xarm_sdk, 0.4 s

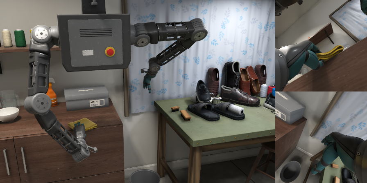R 329 -377 229, -1 0 -100, 100 0 -1, 96, tips 15 -13 123, 21 106 124, 4 106 125, -12 107 122. L 136 100 65, 94 0 -34, -34 0 -94, 4, tips 16 -43 120, 22 -62 125, 4 -62 125, -12 -59 121. Base. Camera -1293 112 749, 92 -24 -30, -25 -97 -1
right.set_servo_cartesian([329.4, -376.8, 229.5, -179.7, 0.1, 90.0])
right.set_gripper_position(850)
right.move_thumb(15.2, -12.5, 122.8)
right.move_index(21.0, 105.7, 124.0)
right.move_middle(3.8, 106.4, 124.9)
right.move_ring(-12.4, 106.7, 121.6)
left.set_servo_cartesian([136.2, 100.3, 64.7, -109.9, 0.0, -89.9])
left.set_gripper_position(38)
left.move_thumb(16.5, -42.5, 120.5)
left.move_index(21.6, -62.1, 125.1)
left.move_middle(3.6, -61.6, 124.8)
left.move_ring(-12.4, -59.0, 120.5)
base.move(0.0, 0.0, 0.0)

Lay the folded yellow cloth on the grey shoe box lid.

right.set_servo_cartesian([329.2, -376.9, 229.6, -179.7, 0.1, 90.0])
right.move_thumb(15.3, -12.6, 122.7)
right.move_index(21.0, 106.0, 123.8)
right.move_middle(3.8, 106.3, 124.6)
right.move_ring(-12.4, 106.4, 121.7)
left.set_servo_cartesian([134.4, 100.3, 68.6, -110.1, -0.1, -90.0])
left.set_gripper_position(0)
left.move_thumb(18.4, -62.3, 110.7)
left.move_index(20.1, -39.9, 117.2)
left.move_middle(4.5, -49.8, 121.1)
left.move_ring(-12.2, -56.2, 119.3)
base.move(0.0, 0.2, 0.0)
